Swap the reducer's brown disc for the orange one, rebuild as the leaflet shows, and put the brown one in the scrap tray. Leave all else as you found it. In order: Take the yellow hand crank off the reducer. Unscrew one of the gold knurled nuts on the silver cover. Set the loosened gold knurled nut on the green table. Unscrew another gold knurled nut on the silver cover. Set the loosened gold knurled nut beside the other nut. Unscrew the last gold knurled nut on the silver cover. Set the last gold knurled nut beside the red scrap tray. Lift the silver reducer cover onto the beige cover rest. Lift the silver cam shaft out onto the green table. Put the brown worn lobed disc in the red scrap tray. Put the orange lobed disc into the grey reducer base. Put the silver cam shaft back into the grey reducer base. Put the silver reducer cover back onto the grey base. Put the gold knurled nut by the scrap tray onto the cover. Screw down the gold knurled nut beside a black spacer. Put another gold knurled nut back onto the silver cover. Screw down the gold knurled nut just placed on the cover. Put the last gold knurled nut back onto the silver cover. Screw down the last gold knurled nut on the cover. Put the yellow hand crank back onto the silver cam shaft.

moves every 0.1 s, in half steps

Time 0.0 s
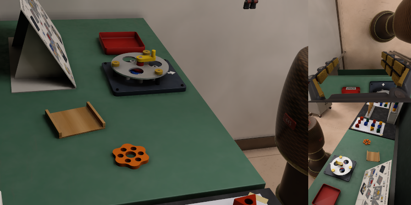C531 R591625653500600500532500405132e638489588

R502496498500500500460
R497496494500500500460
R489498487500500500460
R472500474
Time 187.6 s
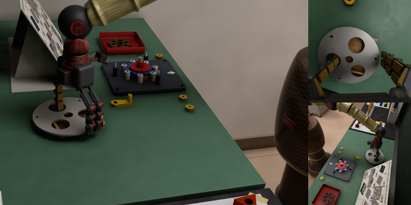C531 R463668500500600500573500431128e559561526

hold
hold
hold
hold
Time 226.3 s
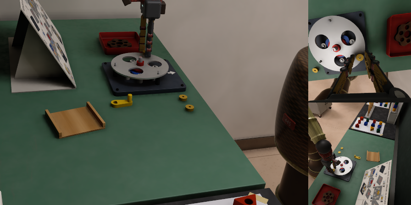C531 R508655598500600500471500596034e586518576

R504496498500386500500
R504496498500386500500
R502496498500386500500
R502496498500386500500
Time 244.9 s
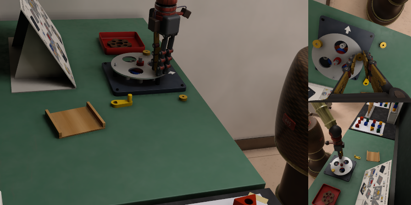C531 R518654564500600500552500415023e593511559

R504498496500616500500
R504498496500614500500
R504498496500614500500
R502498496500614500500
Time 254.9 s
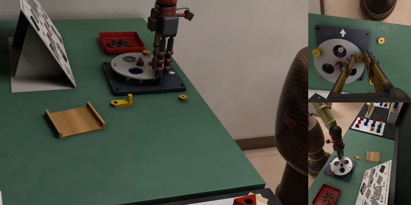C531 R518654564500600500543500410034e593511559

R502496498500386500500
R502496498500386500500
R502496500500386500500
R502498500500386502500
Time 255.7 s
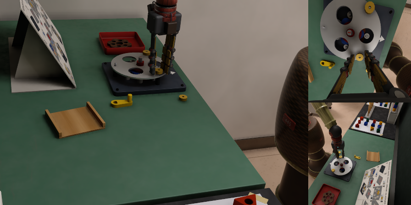C531 R518655563500600500581500558034e593511559

R502498500500386500500
R502496500500394500500
R502496500500432500500
R502496498500474500500
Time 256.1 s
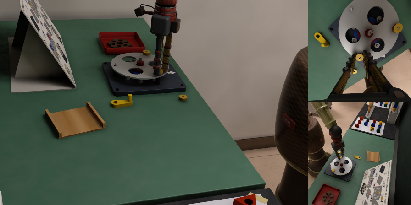C531 R518655564500600500533500594024e593511559

R502496498
hold
hold
hold
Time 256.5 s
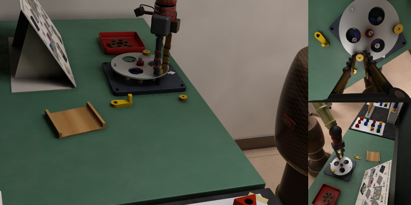C531 R518655564500600500533500594023e593511559

R504496498500546502500
R504496498500592502500
R504496498500612500500
R504496498500612500500
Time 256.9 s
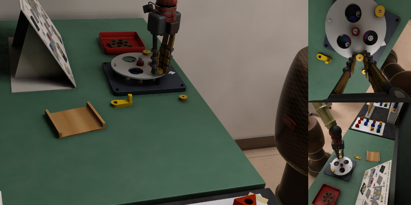C531 R518655564500600500582500558023e593511559

R504496498500614500500
R504496498500614500500
R504496498498614500500
R504496498498614500500
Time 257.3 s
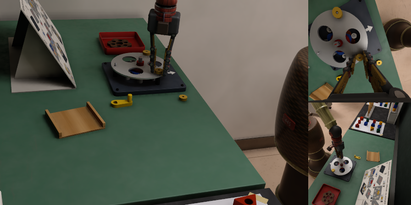C531 R518655564500600500598500480023e593511559

R504496498500614500500
R502496498500614500500
R502496498500614500500
R502496498500614500500
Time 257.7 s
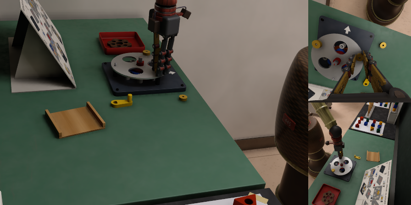C531 R518655564500600500552500414023e593511559

R502496498500614502500
R502496498500614502500
R502496498500614500500
R502496498500614500500
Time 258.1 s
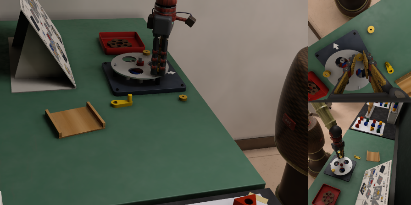C531 R518655564501600500473500404023e593511559

R502494498500614500500
R502494498500616502500
R502494498500616502500
R502494498500614500500
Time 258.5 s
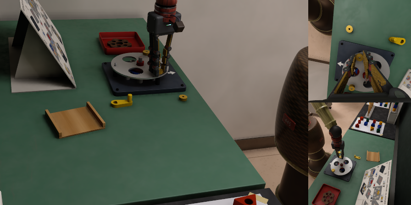C531 R518655564500600500411500455023e593511559

R502494498500614500500
R502494498500614500500
R502494498500614502500
R502494498500614502500
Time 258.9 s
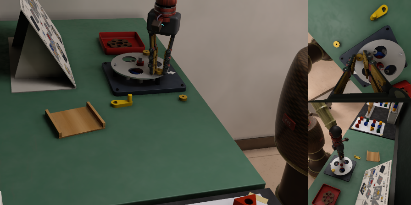C531 R518655564500600500406500535023e593511559

R502494498500614500500
R502494498500614500515
R504494498500614500511
R504494498500606500500
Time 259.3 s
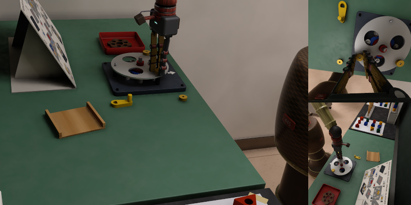C531 R518655564500600499461501592023e593511559

R504494498500568500500
R504496498500520500500
R502498500502460500500
R502500500502412500500
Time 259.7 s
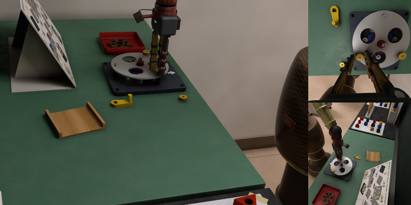C531 R518655564500600500461500592034e593511559

R502498498500390500500
R504498498500386500500
R502496500500386500500
R502496500500386500500
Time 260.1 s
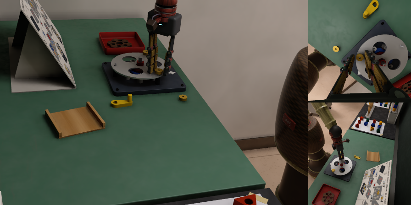C531 R518655563500600500406500535034e593511559

R502496500500386500500
R504496498500386500500
R502496498500386500500
R502496498500386500500
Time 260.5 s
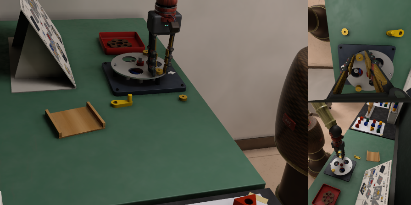C531 R518655563500600500411500455034e593511559

R502498500500386500500
R502498500500386500500
R502496500500386500500
R502496500500386500500
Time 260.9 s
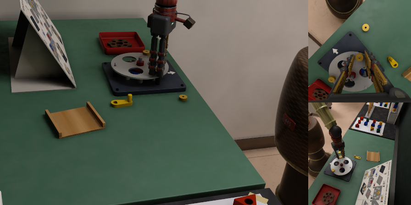C531 R518655564500600500473500404034e593511559

R502496500500386500500
R504496498502386500500
R502496498502386500500
R502496498500386500500
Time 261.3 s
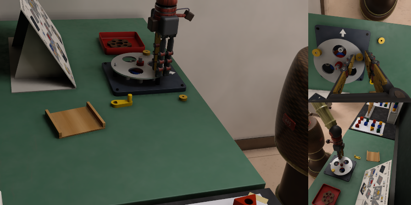C531 R518655563500600500552500415034e593511559

R502498500500386500500
R502498500500386500500
R504496498500386500500
R502496498500386500500
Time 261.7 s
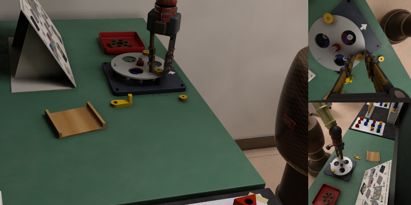C531 R518655563500600500598500480034e593511559

R502496498500386500500
R502496500500386500500
R502496500500386500500
R502496500500386502481
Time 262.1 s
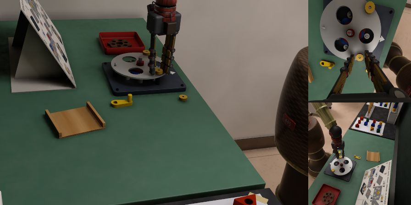C531 R518655564500600500581500558034e592511559

R502496498500386502500
R504496498500394500500
R504496498500432500500
R502498500500474500500
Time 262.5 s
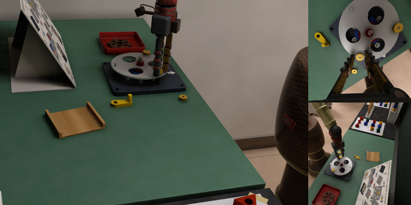C531 R518655563500600500533500594031e593511559

hold
hold
R502496498
hold
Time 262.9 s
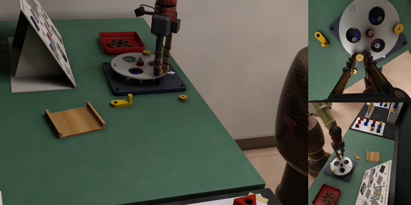C531 R518655564500600500533500594024e593511559

hold
R502496498500546500500
R502496498500592500500
R502496500500612500500
